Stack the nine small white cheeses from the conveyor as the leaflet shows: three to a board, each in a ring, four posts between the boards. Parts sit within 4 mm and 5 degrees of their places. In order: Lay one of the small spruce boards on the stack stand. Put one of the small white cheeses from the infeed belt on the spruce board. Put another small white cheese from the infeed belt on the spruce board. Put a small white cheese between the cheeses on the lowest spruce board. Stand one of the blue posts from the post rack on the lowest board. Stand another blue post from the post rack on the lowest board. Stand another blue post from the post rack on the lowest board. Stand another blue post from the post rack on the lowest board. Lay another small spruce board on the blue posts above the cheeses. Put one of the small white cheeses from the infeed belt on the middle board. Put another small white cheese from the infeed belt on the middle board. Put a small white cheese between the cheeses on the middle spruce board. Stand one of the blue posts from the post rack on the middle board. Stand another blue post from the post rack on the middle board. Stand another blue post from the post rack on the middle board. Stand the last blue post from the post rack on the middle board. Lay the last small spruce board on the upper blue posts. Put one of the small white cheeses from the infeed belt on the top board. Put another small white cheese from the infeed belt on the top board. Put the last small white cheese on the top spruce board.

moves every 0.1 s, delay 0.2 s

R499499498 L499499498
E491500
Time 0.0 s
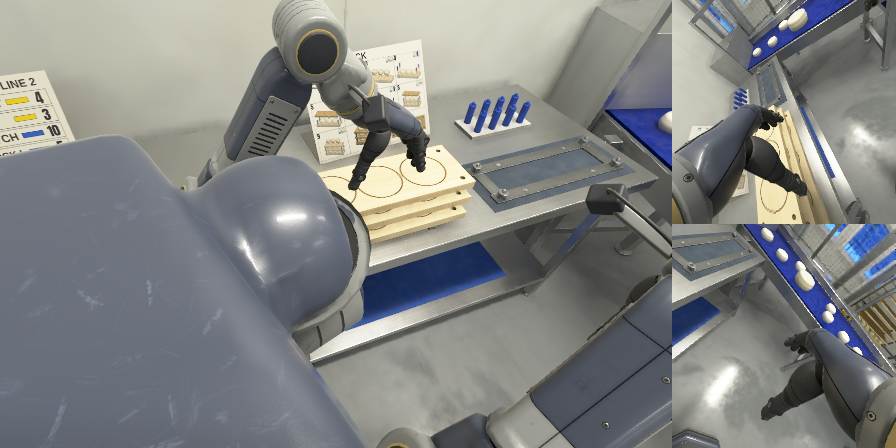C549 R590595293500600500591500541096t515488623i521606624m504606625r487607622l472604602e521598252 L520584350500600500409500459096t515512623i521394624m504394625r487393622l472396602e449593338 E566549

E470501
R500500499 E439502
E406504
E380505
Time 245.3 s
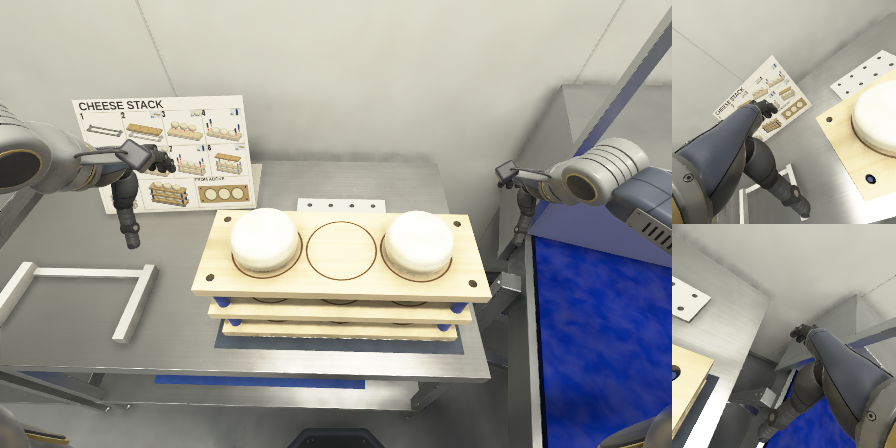C551 R588627357499600497518503598096t515469612i521624612m504624614r487625610l471620589e624571263 L429596336500600500500500400096t516530612i521377612m504376613r488375610l471380590e373556254 E500552

R504524501e497510502
R501515500
R500507499
hold
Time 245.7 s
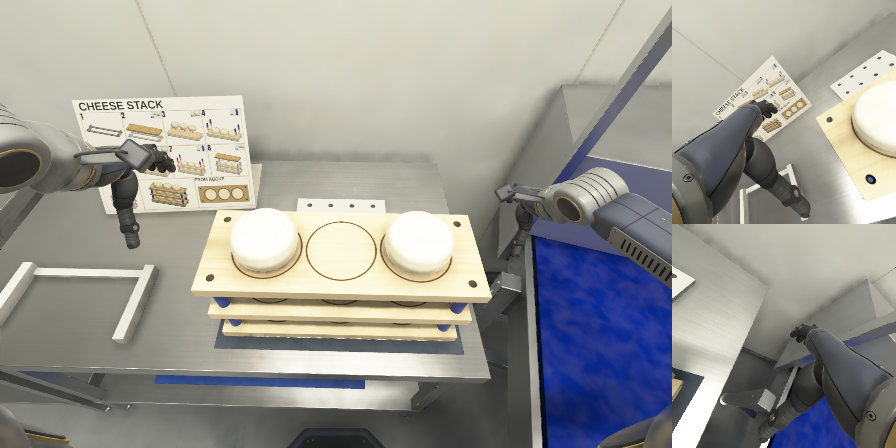C551 R594641359500600498519502598096t515469612i521624612m504624614r487625610l471620589e622578263 L429595336500600500500500400096t516530612i521377612m504376613r488375610l471380590e372556254 E500552

hold
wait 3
R499499500
hold
hold
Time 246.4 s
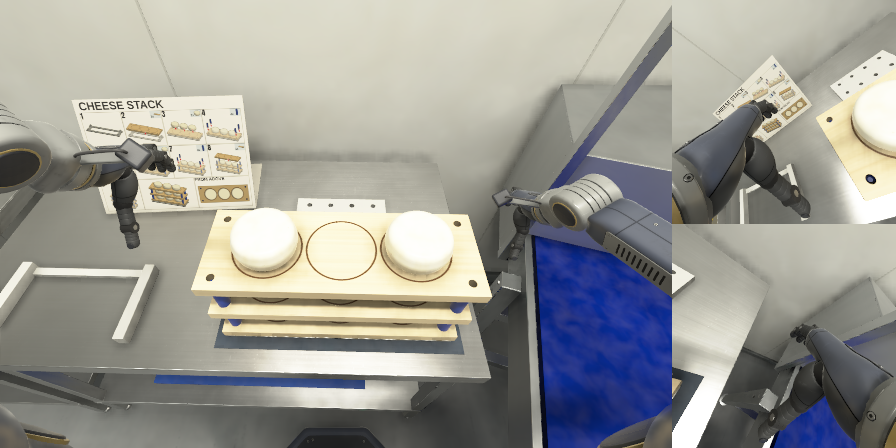C551 R594643359500600498519502598096t515469612i521624612m504624614r487625610l471620589e622579263 L429595336500600500500500400096t516530612i521377612m504376613r488375610l471380590e373556254 E500552

hold
B498501499
B493503494
B486507486
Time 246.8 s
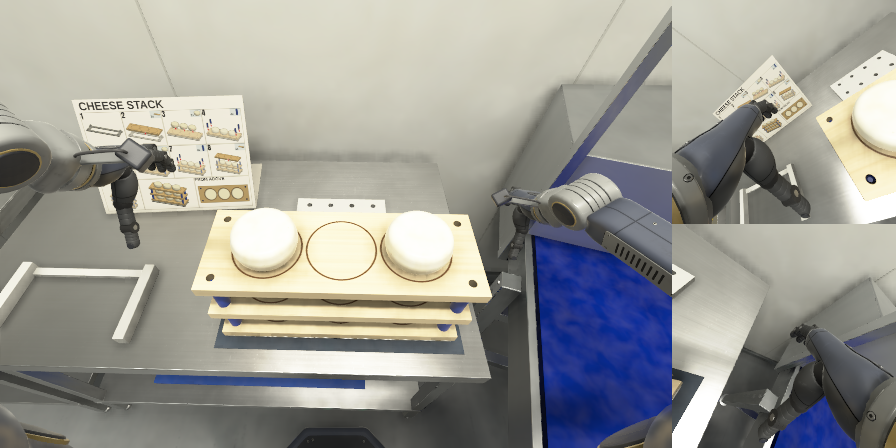C551 R594643360500600498519502598096t515469612i521624612m504624614r487625610l471620589e622579263 L429595336500600500500500400096t516530612i521377612m504376613r488375610l471380590e373556254 E500552

B478511478
B471514472
B465517466
B459520460
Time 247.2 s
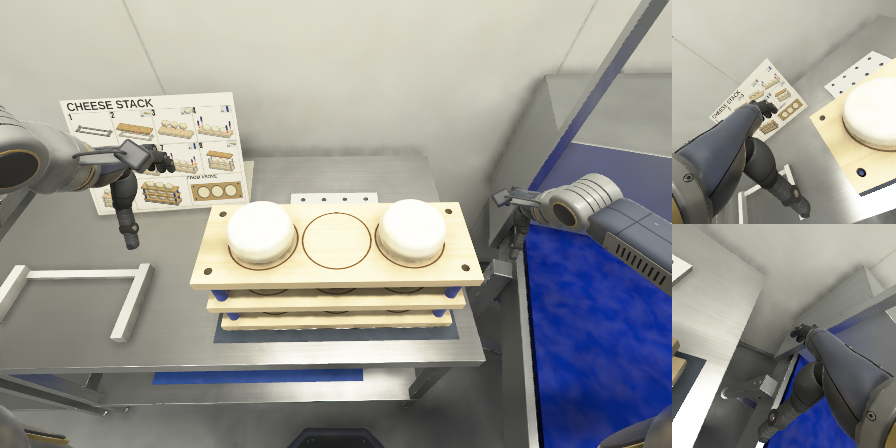C552 R594643359500600498519502598096t515469612i521624612m504624614r487625610l471620589e622579265 L429595335500600500500500400096t516530612i521377612m504376613r488375610l471380590e372556253 E500552

B454524454
B450526450
B446528446
B443530443
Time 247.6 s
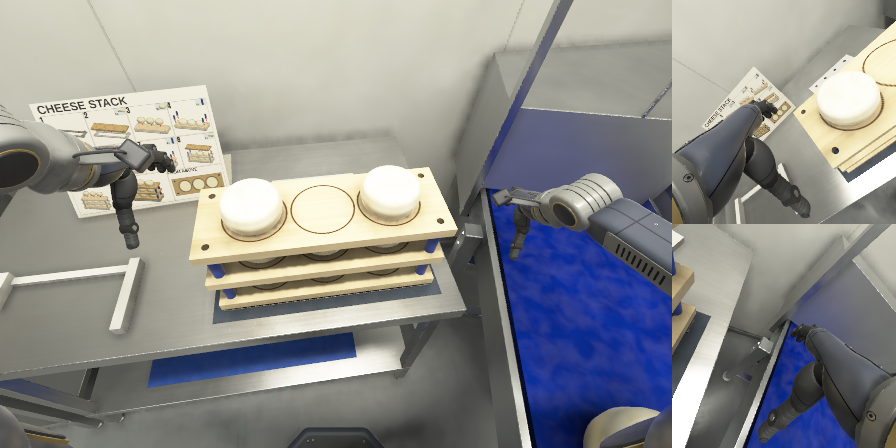C552 R594643359500600498519502598096t515469612i521624612m504624614r487625610l471620589e622579268 L428595336500600500500500400096t516530612i521377612m504376613r488375610l471380590e373556254 E500552

R499499499 B441531441
B440532440
B439532439
B440532440
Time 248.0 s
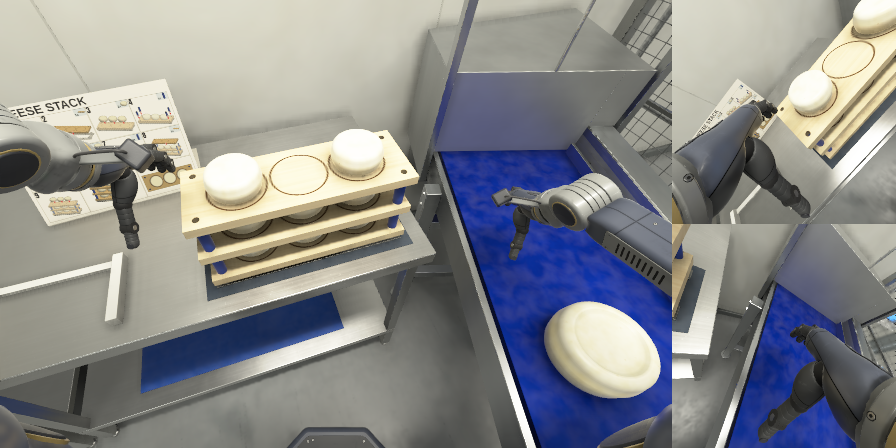C551 R594643360500600498519502598096t515469612i521624612m504624614r487625610l471620589e622579270 L429595336500600500500500400096t516530612i521377612m504376613r488375610l471380590e373556255 E500552

B442531442
B444530444
B447528447
B451525451
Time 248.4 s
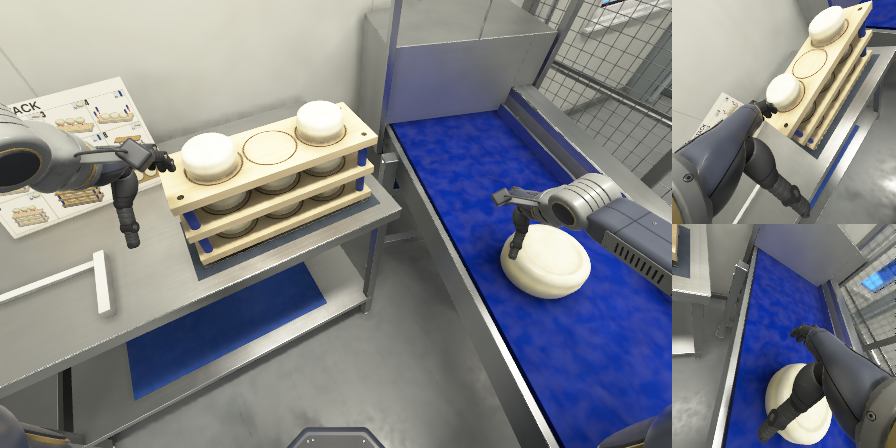C551 R594643360500600498519502598096t515469612i521624612m504624614r487625610l471620589e622579270 L429595336500600500500500400096t516530612i521377612m504376613r488375610l471380590e373556256 E500552

B456522456
B461520461
B467517467
B473513473
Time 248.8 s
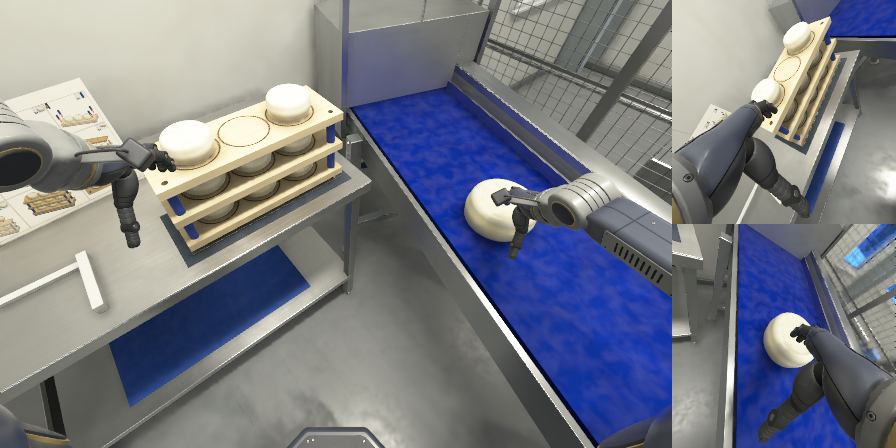C551 R594643360500600498519502598096t515469612i521624612m504624614r487625610l471620589e622579269 L429595337500600500500500400096t516530612i521377612m504376613r488375610l471380590e373556256 E500552

B480509480
B487506488
B495502495
B498497496
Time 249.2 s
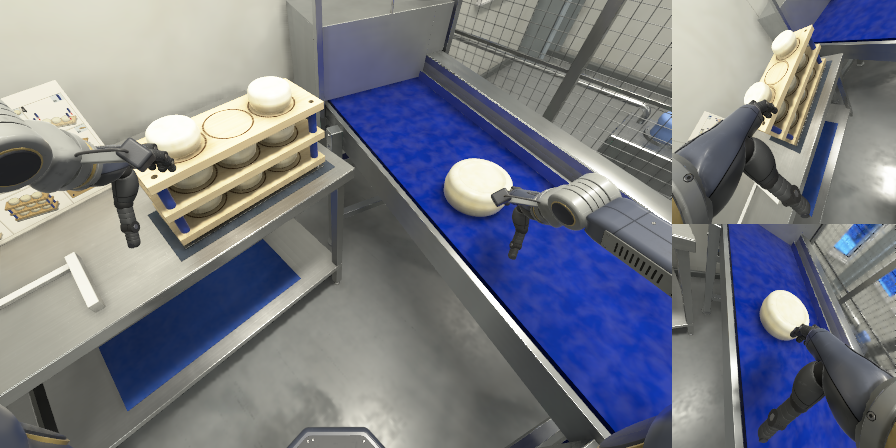C551 R594642360500600498519502598096t515469612i521624612m504624614r487625610l471620589e622579266 L429595337500600500500500400096t516530612i521377612m504376613r488375610l471380590e373556256 E500552

B497490491
B494482484
B490474476
B487468469
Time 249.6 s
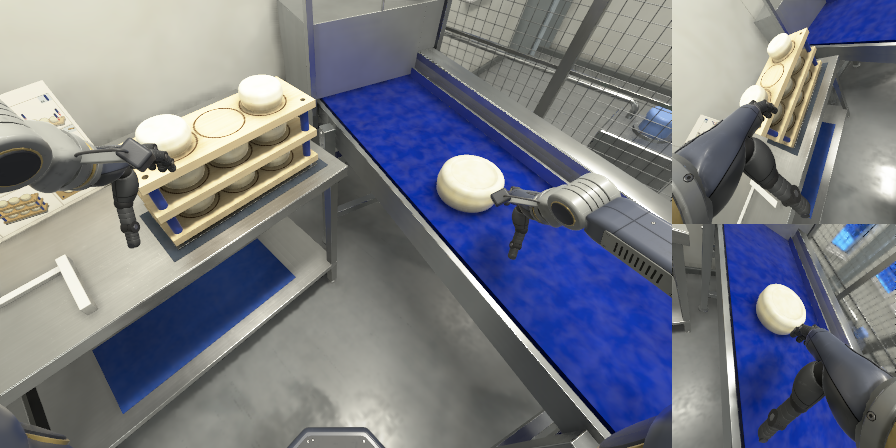C552 R594643360500600498519502598096t515469612i521624612m504624614r487625610l471620589e623579263 L429596336500600500500500400096t516530612i521377612m504376613r488375610l471380590e374556254 E500552

B484461463
B482455458
B480451453
B478447449
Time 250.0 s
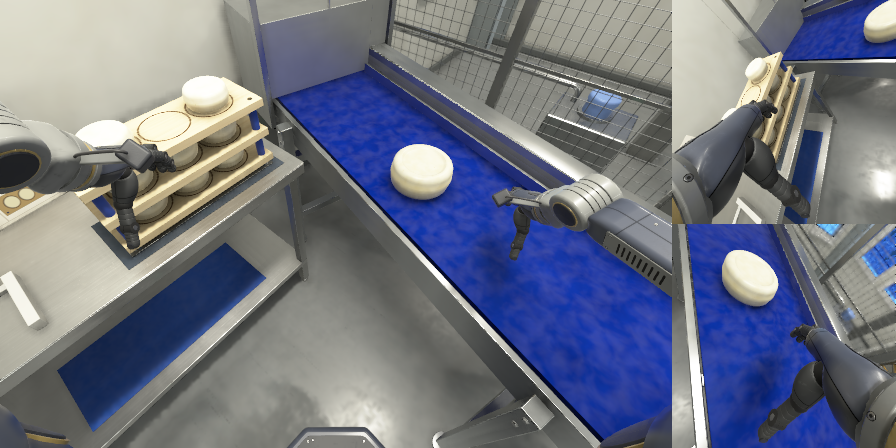C551 R594643359500600498519502598096t515469612i521624612m504624614r487625610l471620589e619579266 L429595336500600500500500400096t516530612i521377612m504376613r488375610l471380590e370556253 E500552

B476443445
B475440442
B474438441
B473437440
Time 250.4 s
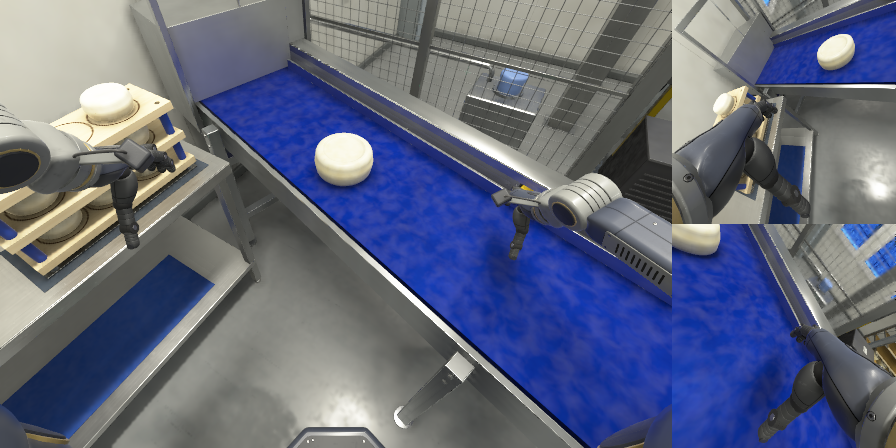C552 R594643359500600498519502598096t515469612i521624612m504624614r487625610l471620589e618579267 L429596336500600500500500400096t516530612i521377612m504376613r488375610l471380590e369556252 E500552

B473437439
B473438440
B474439442
B476442444
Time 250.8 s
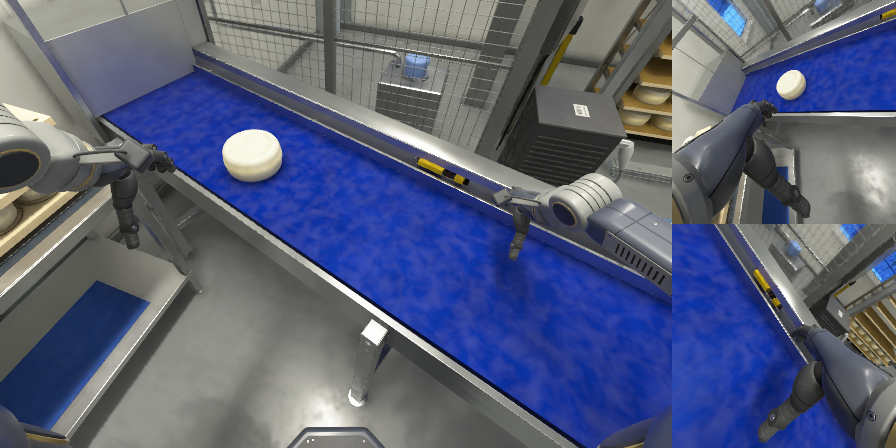C552 R594643359500600498519502598096t515469612i521624612m504624614r487625610l471620589e617579267 L429595336500600500500500400096t516530612i521377612m504376613r488375610l471380590e368556252 E500552

B477446447
B479450452
R497498499 B482455457
B484460462
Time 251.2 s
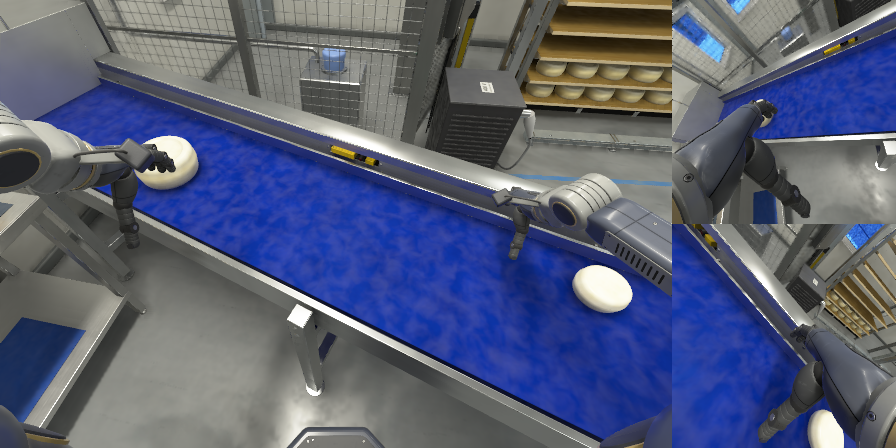C552 R594643360499600498519502598096t515469612i521624612m504624614r487625610l471620589e617579266 L428595336500600500500500400096t516530612i521377612m504376613r488375610l471380590e368556253 E500552

B487466468
B490473475
B492481482
B495488488
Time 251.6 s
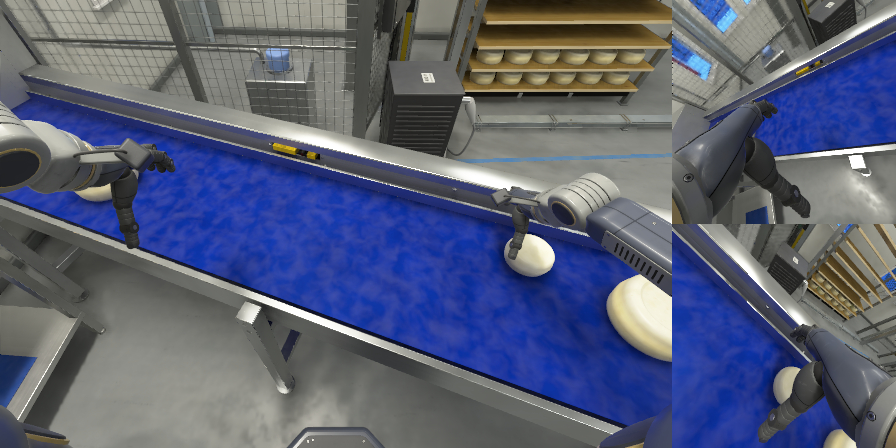C551 R593643360499600498519502598096t515469612i521624612m504624614r487625610l471620589e619579266 L428595336500600500500500400096t516530612i521377612m504376613r488375610l471380590e370556254 E500552

hold
hold
hold
hold
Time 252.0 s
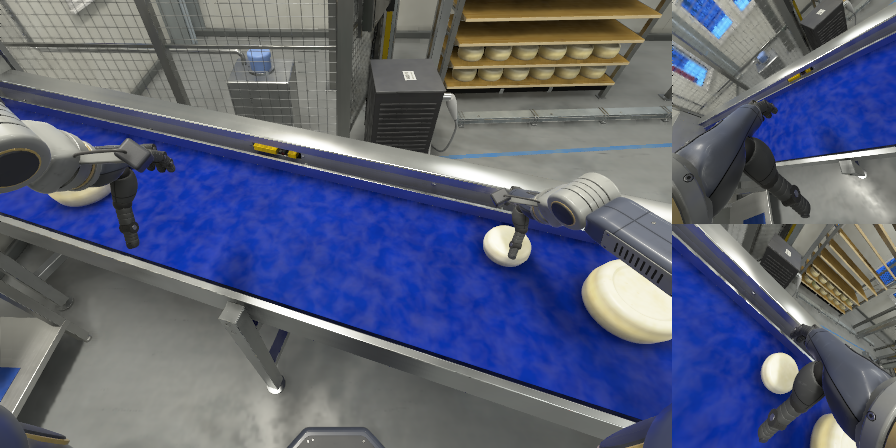C551 R593643360499600498519502598096t515469612i521624612m504624614r487625610l471620589e621579264 L428595336500600500500500400096t516530612i521377612m504376613r488375610l471380590e372556255 E500552

hold
hold
hold
hold
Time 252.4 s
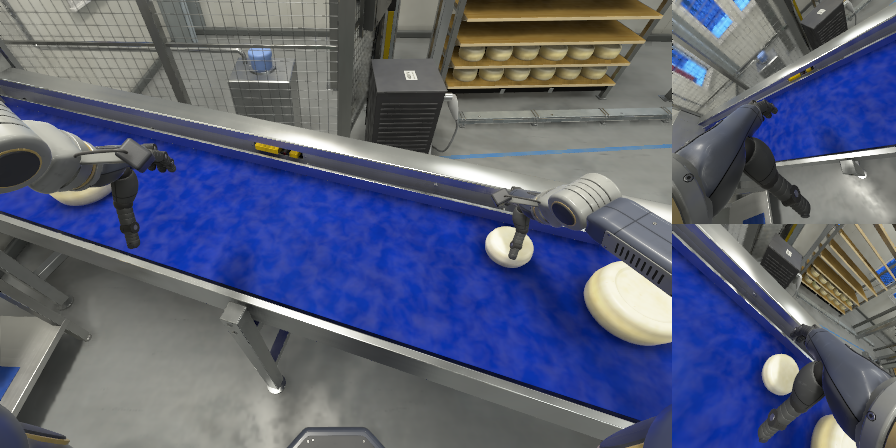C551 R594643360500600498519502598096t515469612i521624612m504624614r487625610l471620589e622579263 L429595336500600500500500400096t516530612i521377612m504376613r488375610l471380590e373556254 E500552

hold
R508504504500503500500
R519510509500506500500
R526516513499509500500
